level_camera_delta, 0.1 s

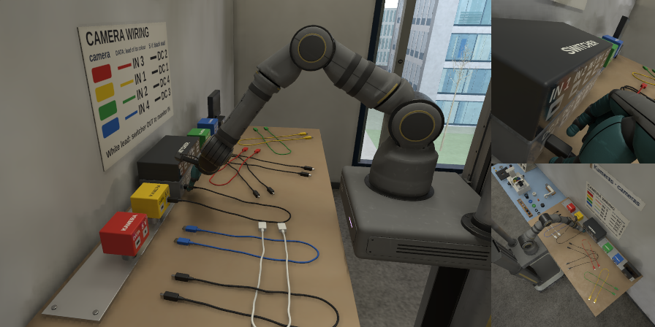R -158 455 872, -44 89 8, 4 -7 100, 17, tips 13 19 104, 13 60 105, 5 37 62. Base. Camera 495, 0 41 91, 100 -1 0

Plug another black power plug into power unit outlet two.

R524475482500500500501t500499500i500499500m500500500 B500500500
